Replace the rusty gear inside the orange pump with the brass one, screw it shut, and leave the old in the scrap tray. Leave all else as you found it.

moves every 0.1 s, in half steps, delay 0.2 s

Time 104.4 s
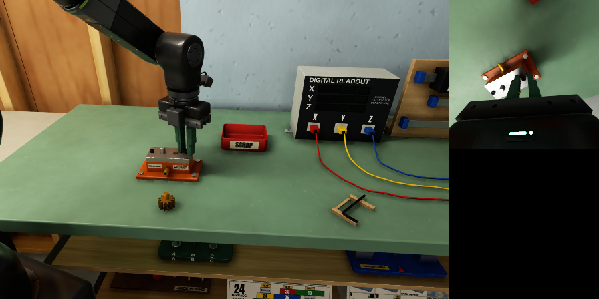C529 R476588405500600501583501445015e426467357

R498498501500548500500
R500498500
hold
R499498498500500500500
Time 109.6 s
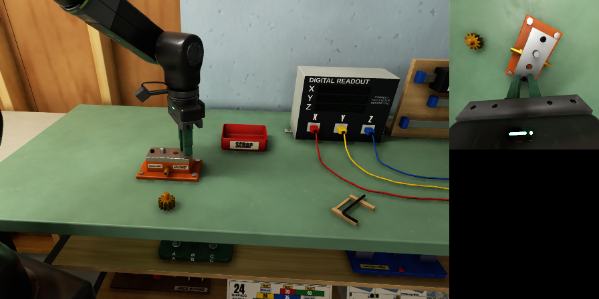C529 R476588405500600500460500592015e426467357

R499498498500618500500
R499498498500618500500
R497500500500618500500
R500500500500618500500
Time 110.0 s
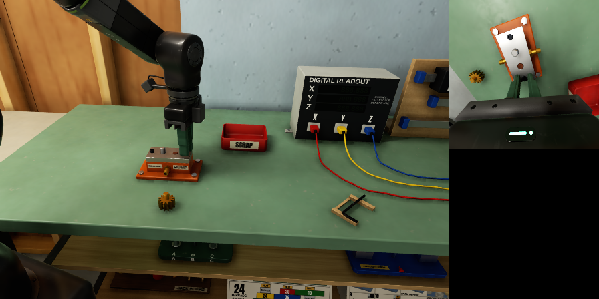C529 R477588405500600500538500593015e426467357

R500498500500618500500
R499498498500618500500
R498498497500618500500
R499500498503618500500
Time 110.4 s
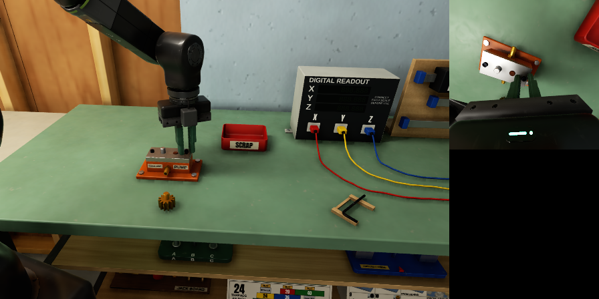C529 R477588405500600500596500528015e426467357

R500500500503618500500
R499498498500618500500
R499498498500618500500
R498498501500592500500
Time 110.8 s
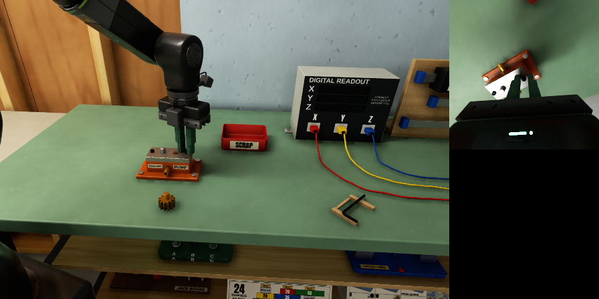C529 R476588405500600501582501443015e426467357

R500498500501544502500
hold
R499500498500500500500
hold
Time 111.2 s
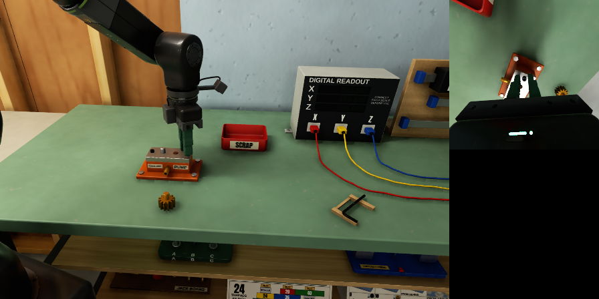C529 R476588405500600501542501409015e426467357

hold
hold
R499498498500500500497
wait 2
R499498498500500500497
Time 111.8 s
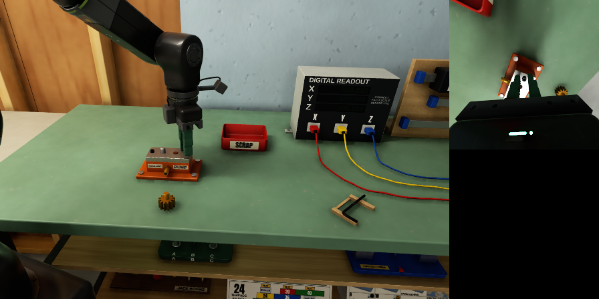C529 R476588405500600501542501409015e426467357

hold
R497498500500500500497
hold
hold
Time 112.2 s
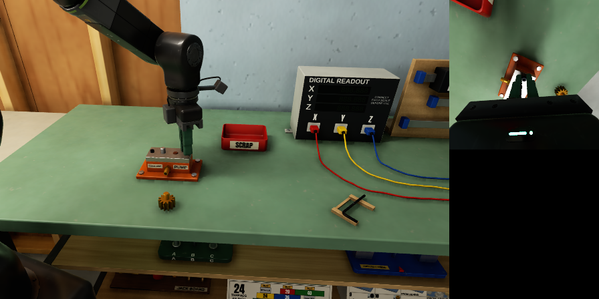C529 R476588405500600501542501409009e426467357

hold
R499498498
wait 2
R499498498502474499500
R497498500502430499500
R497498500500400500500
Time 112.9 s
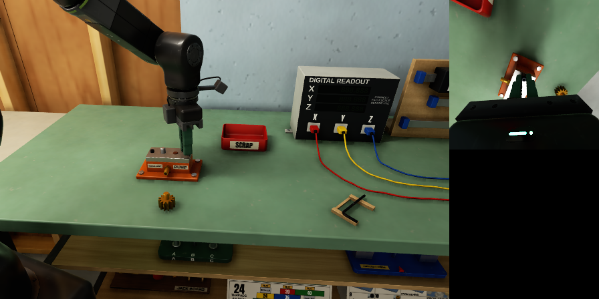C529 R476588405500600501544501410008e426467357

R497498500500392500500
R499498498500390500500
R499498498499390498500
R499498498499390498500
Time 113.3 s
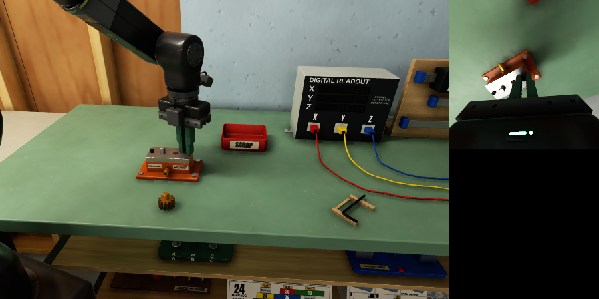C529 R476588405500600501593501463008e426467357

R499498498500390500500
R499498498500390500500
R499498498502390499500
R499498498502390499500
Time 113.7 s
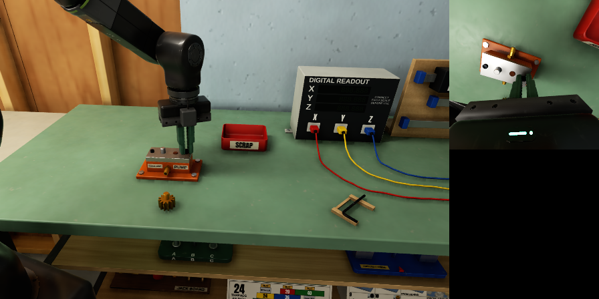C529 R477588405499600500590500544008e426467357

R499498498499390498500
R499498498499390498500
R499498498502390499500
R499498498502390499500
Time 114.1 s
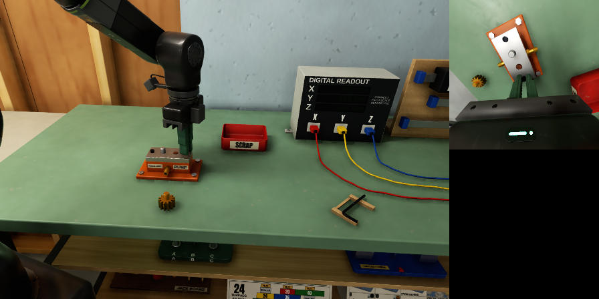C529 R477588405500600500527500596008e426467357

R499498498500414500500
R499498498500458500500
hold
hold
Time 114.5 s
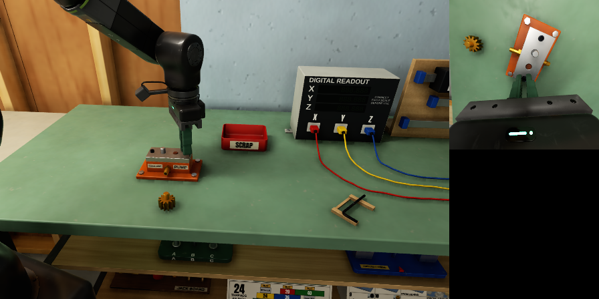C529 R476588405500600500459500591008e426467357

R499496498500500500500
hold
hold
hold
R499494498
hold
R499498498
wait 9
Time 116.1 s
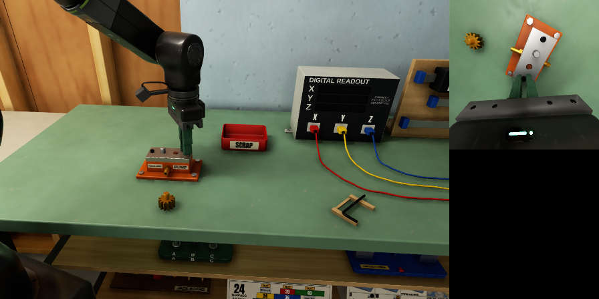C529 R476588405500600500458500591008e426467357

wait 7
R499498498500500500507
hold
hold
hold
hold
hold
R499500498500526500500
R499500498500574500500
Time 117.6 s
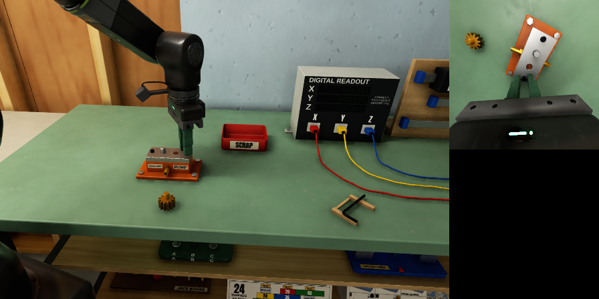C529 R476587405500600500458500591015e426467357

R499498498500608500500
R499498498500618500500
R497498500500618500500
R500500500500618500500
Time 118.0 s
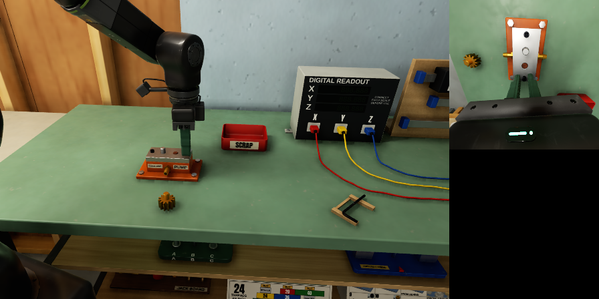C529 R477588405500600500504500600015e426467357

R500500500500618500500
R499500498500618500500
R498498497500618500500
R499498498501618502500
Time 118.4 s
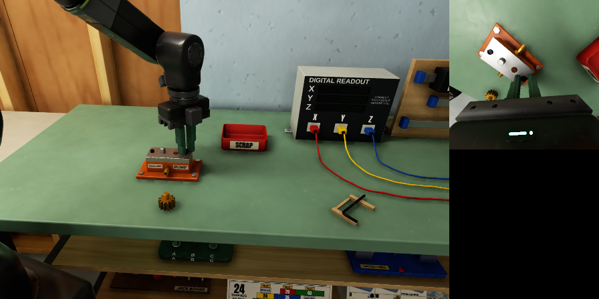C529 R477588405500600500581500559015e426467357

R500498500503618500500
R499498498500618500500
R497498500500618500500
R500500500500618500500
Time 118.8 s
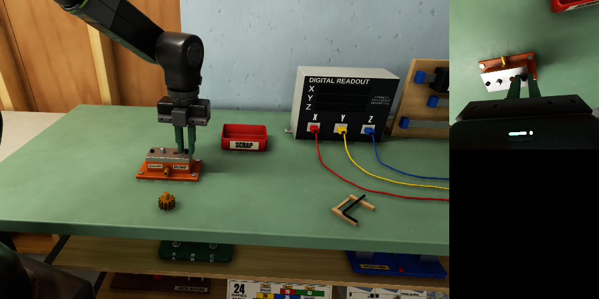C529 R476588405500600501596500474015e426467357

R499500498500592500500
R499498498500544500500
hold
hold
